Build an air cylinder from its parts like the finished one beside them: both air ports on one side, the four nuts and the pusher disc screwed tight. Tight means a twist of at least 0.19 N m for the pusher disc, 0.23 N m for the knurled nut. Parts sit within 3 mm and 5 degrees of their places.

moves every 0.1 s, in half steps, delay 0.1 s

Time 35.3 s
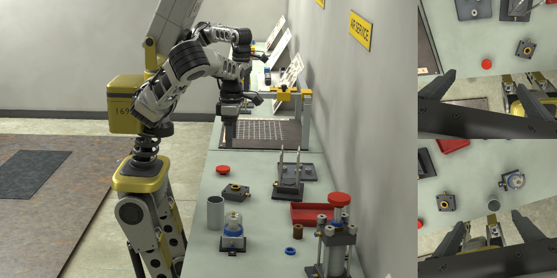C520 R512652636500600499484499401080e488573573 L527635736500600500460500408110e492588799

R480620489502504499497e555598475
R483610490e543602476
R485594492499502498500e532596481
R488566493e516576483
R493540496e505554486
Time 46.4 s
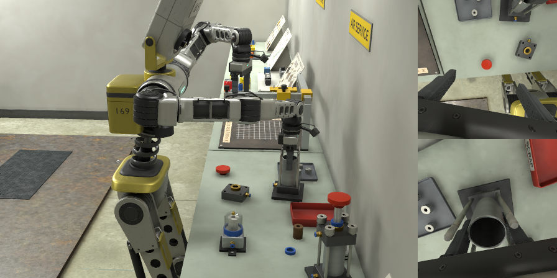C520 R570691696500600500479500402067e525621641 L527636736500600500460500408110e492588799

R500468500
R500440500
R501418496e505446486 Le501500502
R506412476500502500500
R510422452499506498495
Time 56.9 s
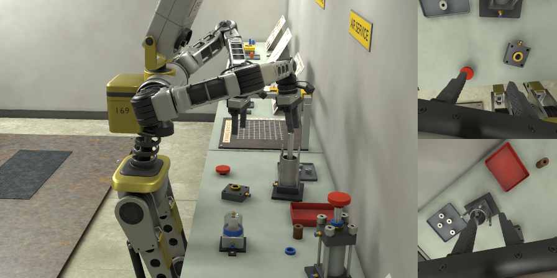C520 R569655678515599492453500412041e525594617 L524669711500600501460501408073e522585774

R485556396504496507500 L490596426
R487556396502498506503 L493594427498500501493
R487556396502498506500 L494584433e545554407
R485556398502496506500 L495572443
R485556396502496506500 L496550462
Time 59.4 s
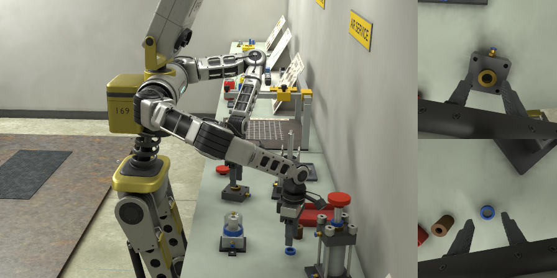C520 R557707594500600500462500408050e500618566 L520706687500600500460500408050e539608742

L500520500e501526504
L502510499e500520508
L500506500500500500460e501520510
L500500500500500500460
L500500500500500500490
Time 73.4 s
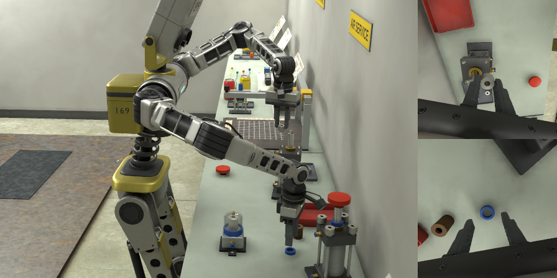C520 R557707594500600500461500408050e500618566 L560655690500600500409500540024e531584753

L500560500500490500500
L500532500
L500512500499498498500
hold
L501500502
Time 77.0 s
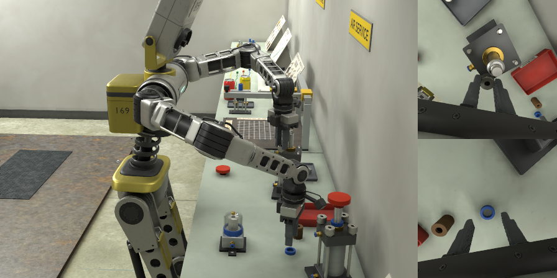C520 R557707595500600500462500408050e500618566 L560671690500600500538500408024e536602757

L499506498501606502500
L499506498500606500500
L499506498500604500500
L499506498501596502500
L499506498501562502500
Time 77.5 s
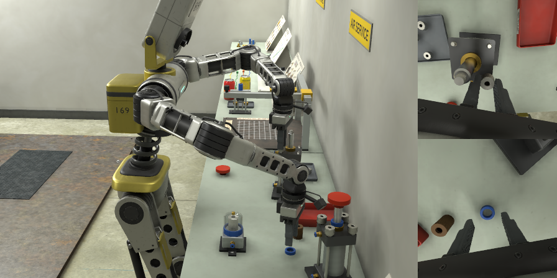C520 R557707595500600500461500408050e500618566 L560671690500600500447500415024e536604757

L499506498500524500500
hold
hold
L500500500500500500500
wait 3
L499502498500458500510
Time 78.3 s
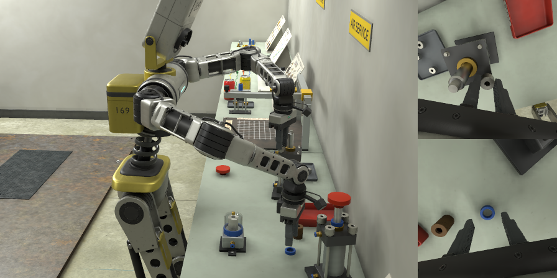C520 R557707595500600500462500408050e500618566 L560671690500600500439500421024e536605757

L499504498500416500505
L500504500500398500500
L500502500500396500500
L500500500500396500500e498488501
L500500500500398500500
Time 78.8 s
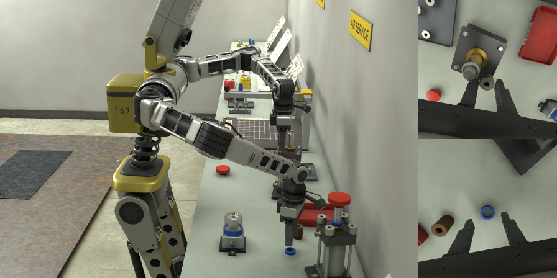C520 R557707595500600500462500408050e500618566 L560671690500600500514500401029e536604757

L500498500500398500500
L500500500500398500500
L500500500499396498500
L500500500499396498500
L500498500500398500500e498484499
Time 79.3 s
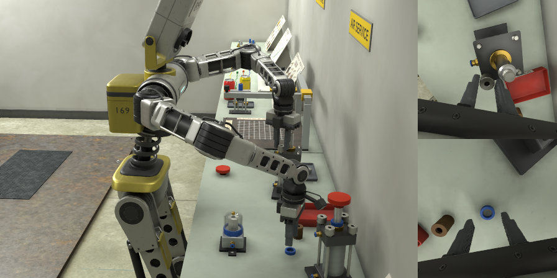C520 R557707594500600500462500408050e500618566 L560671690500600500589500455029e536602756

L500498500500398500500
L500500500500396500500
L500500500500396500500
L500500500500396500500
L500500500500398500500
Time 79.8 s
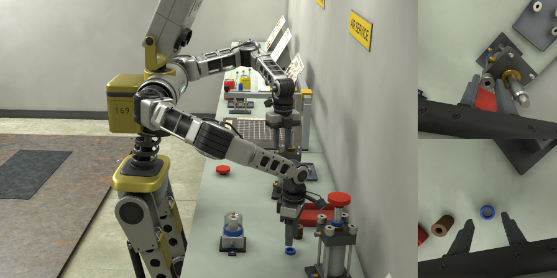C520 R557707595500600500462500408050e500618566 L560671690500600500588500548029e536599756

L500500500500398500500
L500500500500396500500e497484497
L500500500500396500500
L500498500500398500500
L500498500500398500500
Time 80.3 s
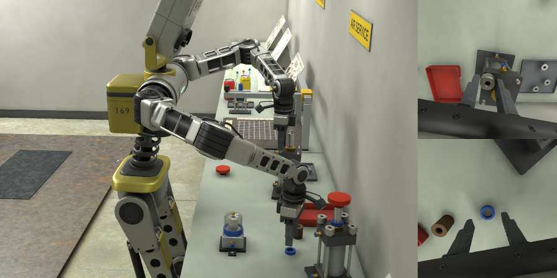C520 R557707594500600500462500408050e500618566 L560671690500600500511500599029e535596755

L500500500500398500500
L498500501500398500500
L500500500500396500500e498482492
L500500500500396500500
L500500500502404499500
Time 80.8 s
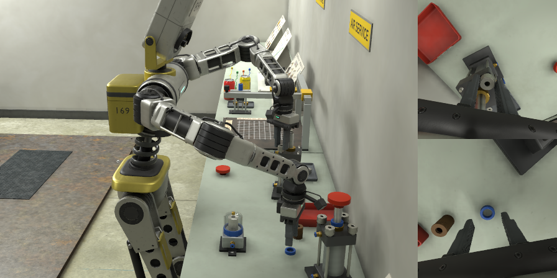C520 R557707595500600500461500408050e500618566 L560671690500600500424500565029e535593754

L500500500500440500500
L500498500500486500471
L500500500500540500500
L500500500500582500500
L500500500500600500500
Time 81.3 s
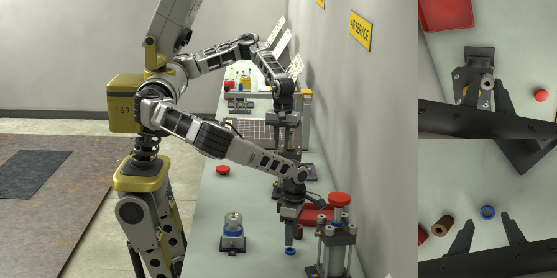C520 R557707595500600500462500408050e500618566 L560671690500600500415500553024e535593754

L500500500500602500500
L500500500500604500500
L500500500500604500500e501506502
L500500500500602500500
L499500498500602500500
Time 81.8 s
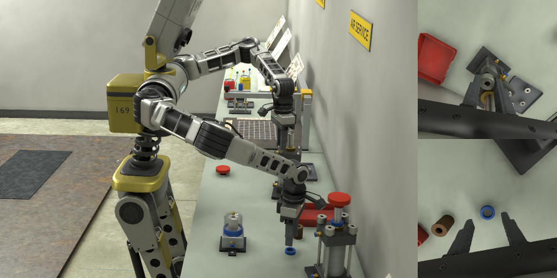C520 R557707595500600500462500408050e500618566 L560671690500600500496500600024e535596755

L499500498500604500500
L499500498500604500500
L499500498500604500500
L499500498500604500500
L499500498500602500500e501504502
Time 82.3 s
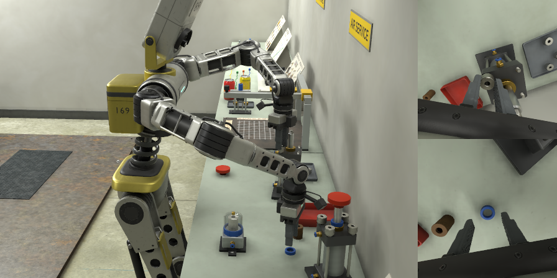C520 R557707595500600500462500408050e500618566 L560671690500600500580500560024e536600756

L499500498500602500500
L499500498500604500500
L499500498500604500500
L499500498500604500500
L499500498500604500500e501504498
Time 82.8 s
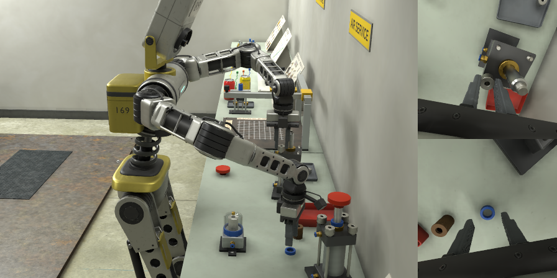C520 R557707595500600500461500408050e500618566 L560671690500600500595500469024e536602757

L499500498500602500500
L499500498500602500500
L499500498500604500500
L499500498500604500500
L499500498501604502500e500502500
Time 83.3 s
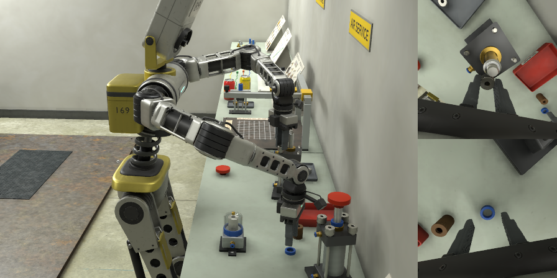C520 R557707595500600500462500408050e500618566 L560671690501600500528500404024e536604757

L499500498501604502500
L499500498500602500500
L499500498500596500500
L499500498500560500500
L500500500500522500500
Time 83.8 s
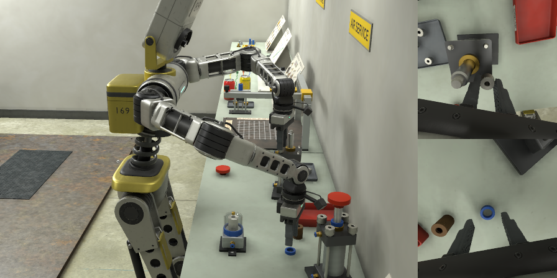C520 R557707595500600500462500408050e500618566 L560671690500600500442500419024e536605757

hold
hold
L499500498500456500510
L499500498500414500505e499490498
L500500500500398500500
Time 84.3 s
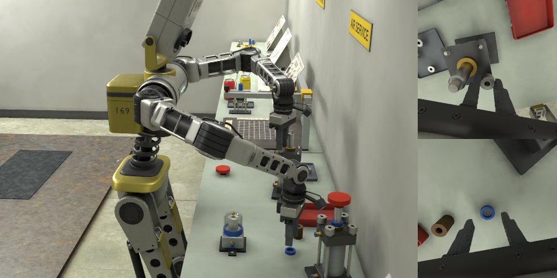C520 R557707594500600500461500408050e500618566 L560671690500600500457500410033e536605757

L501500502500396500500
L500500500500396500500
L500500500500398500500
L500500500500398500500e499492498
L500500500500396500500
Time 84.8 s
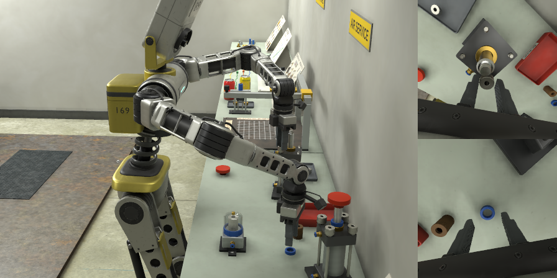C520 R557707594500600500462500408050e500618566 L560671690500600500549500413029e536603757

L500500500500396500500
L500500500500398500500e498490501
L500500500500398500500
L500500500500396500500
L500500500500396500500
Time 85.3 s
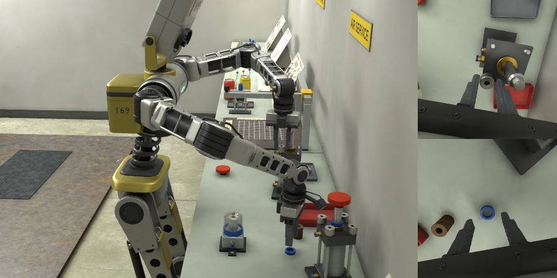C520 R557707595500600500462500408050e500618566 L560671690500600500600500491029e536601756

L500500500499398498500e498486499
L498500501500398500500
L500500500500396500500
L500500500500396500500
L500498500500398500500
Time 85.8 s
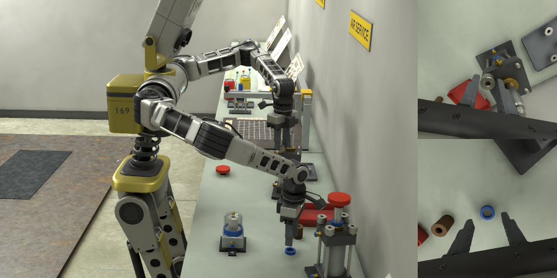C520 R557707594500600500462500408050e500618566 L560671690500600500563500577029e535599756

L500500500500398500500
L500500500500396500500e498484494
L500500500500396500500
L500500500500398500500
L500500500500398500500
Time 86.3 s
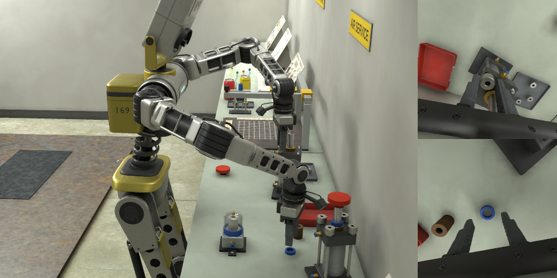C520 R557707594500600500461500408050e500618566 L560671690500600500472500596029e535595755

L500500500500396500500
L500500500500396500500e497484490
L500500500500404500500
L500500500500440500500
L500500500501486502471
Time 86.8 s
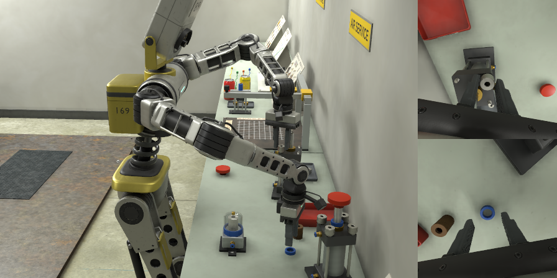C520 R557707594500600500462500408050e500618566 L560671690501600500407501537029e534592753

L500500500501540502500
L500500500500582500500
L500500500500600500500
L500500500500604500500
L500500500500604500500e501506504
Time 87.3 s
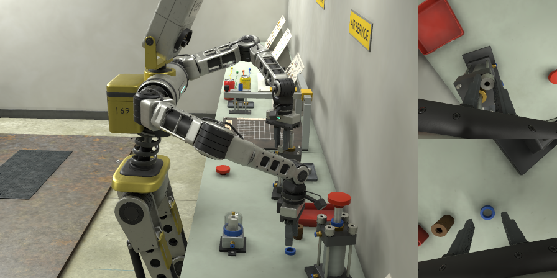C520 R557707595500600500462500408050e500618566 L560671690500600500442500581024e535595754

L500500500500604500500
L500500500500602500500
L502500499500602500500
L501500498500604500500
L501500498500604500500
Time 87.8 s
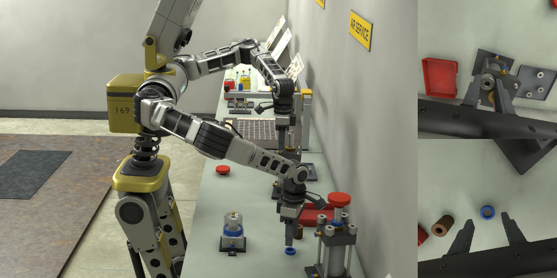C520 R557707595500600500462500408050e500618566 L560671690500600500534500594024e535598755

L501500498498602501500
L499500498498602501500e501504502
L499500498500604500500
L499500498500604500500
L499500498498604501500
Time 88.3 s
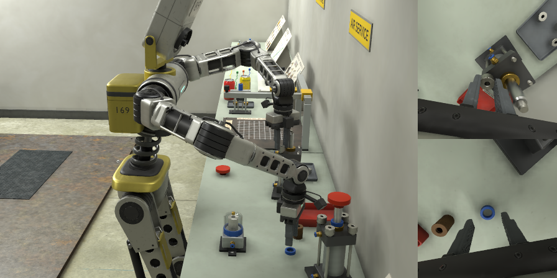C520 R557707595500600500462500408050e500618566 L560671690500600501597500526024e536600756

L499500498498604501500
L499500498500602500500
L499500498500602500500
L499500498501604502500e500502500
L499500498501604502500
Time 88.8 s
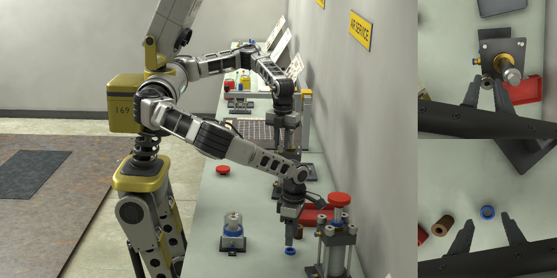C520 R557707595500600500462500408050e500618566 L560671690501600500576500435024e536603757

L499500498500604500500
L499500498500604500500
L498500499500602500500
L498500499501602502500
L498500499501604502500e500500500
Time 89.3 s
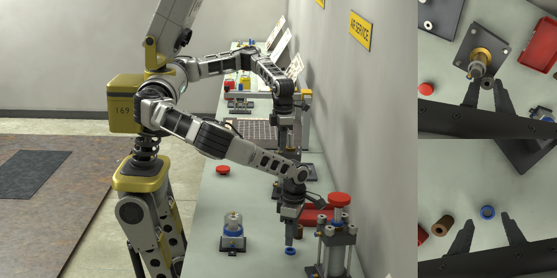C520 R557707595500600500462500408050e500618566 L561671690501600500490500400024e536605757

L498500499500596500500
L498500499500560500500
L498500501500522500500
hold
hold
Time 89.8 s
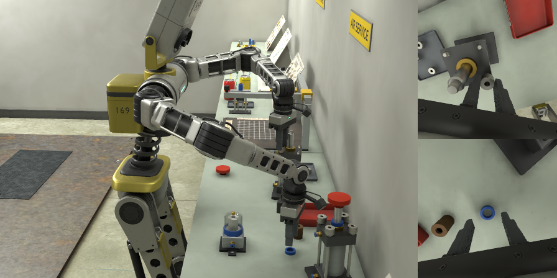C520 R557707594500600500461500408050e500618566 L560671690500600500439500421024e536605757

L498500501500456500510
L498500501500414500505
L500500500500398500500
L502500499500396500500e499492498
L502500499500396500500
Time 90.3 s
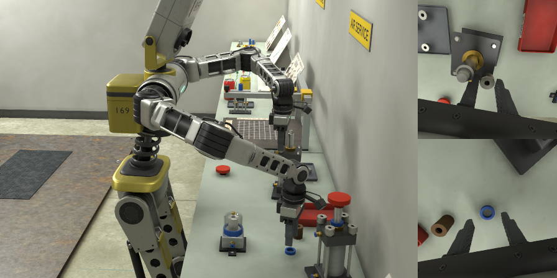C520 R557707594500600500462500408050e500618566 L560671690500600500494500400029e536604757

L500500500500398500500
L500500500500398500500
L500500500500396500500e498488501
L500500500498396501500
L500500500500398500500
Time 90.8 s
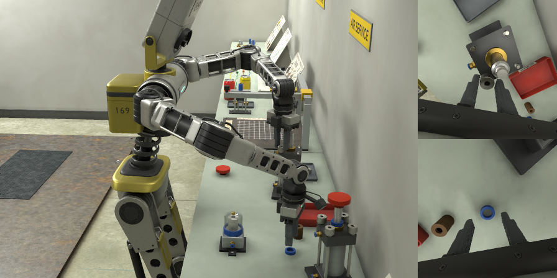C520 R557707595500600500462500408050e500618566 L560671690500600500579500439029e536602757

L500500500500398500500
L500500500500396500500
L500500500500396500500e498484499
L500500500500398500500
L500498500500398500500
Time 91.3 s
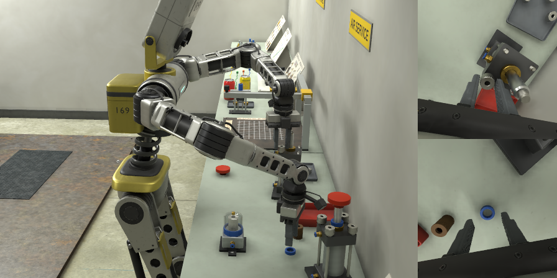C520 R557707595500600500462500408050e500618566 L560671690500600500595500530029e536600756

L500500500500396500500
L500500500500396500500
L500500500500398500500
L500500500500398500500
L500500500500396500500e498484494
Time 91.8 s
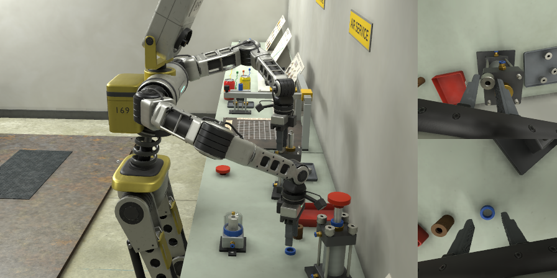C520 R557707594500600500462500408050e500618566 L560671690500600500530500595029e535598756

L500500500500396500500
L498500501502398499500
L500500500500398500500
L500500500500396500500
L500500500500396500500
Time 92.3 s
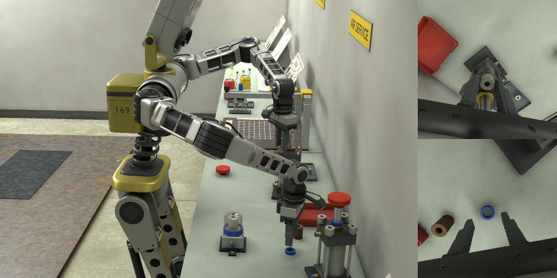C520 R557707594500600500462500408050e500618566 L560671690500600500438500579029e535595754

L500500500500404500500e497482490
L500500500500440500500
L500498500500486500471
L500500500500540500500
L500500500500582500500
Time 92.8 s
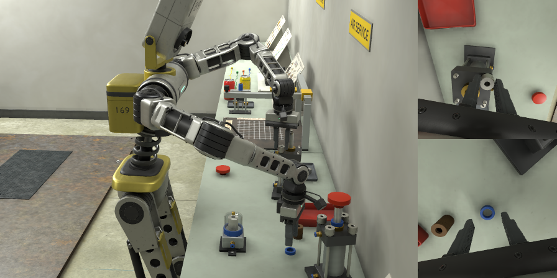C520 R557707595500600500462500408050e500618566 L560671690500600500408500539024e535593753

L500500500500600500500
L500500500500604500500
L500500500500604500500
L500500500500602500500
L500500500500602500500
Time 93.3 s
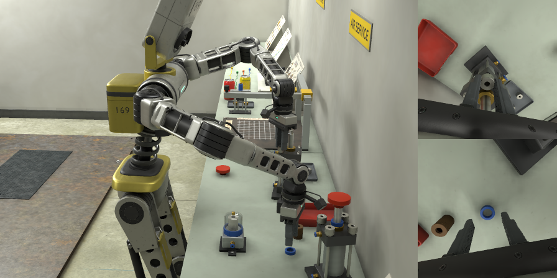C520 R557707595500600500462500408050e500618566 L560671690500600500477500597024e535597755

L502500499500604500500
L502500499500604500500e501504498
L501500498500602500500
L501500498500602500500
L499500498500604500500
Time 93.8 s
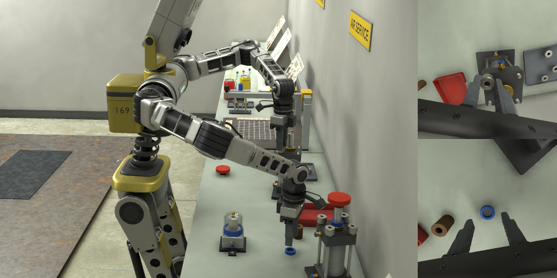C520 R557707595500600500462500408050e500618566 L560671690500600500566500575024e536599756

L499500498500604500500
L499500498500604500500
L499500498500604500500
L499500498498604501500e501506502
L499500498498602501500
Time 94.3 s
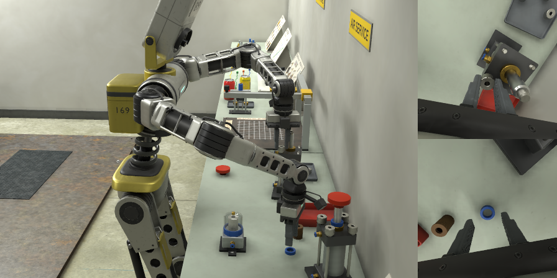C520 R557707595500600500462500408050e500618566 L560671690500600501599500487024e536602757

L499500498500602500500
L499500498500604500500
L499500498500604500500
L499500498500604500500e500502500
L499500498500604500500
